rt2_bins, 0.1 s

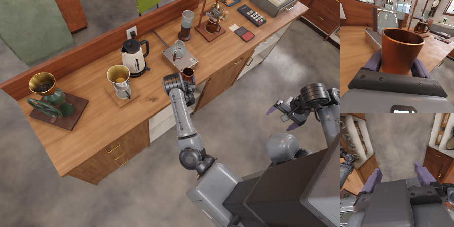R 384 77 441, 0 0 -100, 0 -100 0, 94. L 503 644 62, 73 67 -12, 68 -74 0, 74. Base. Camera -230 225 1206, 35 24 -90, 69 -72 8

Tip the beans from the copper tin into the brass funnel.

0 128 128 128 128 128 128 0 128 128 128 128 128 128 70 128 128 128
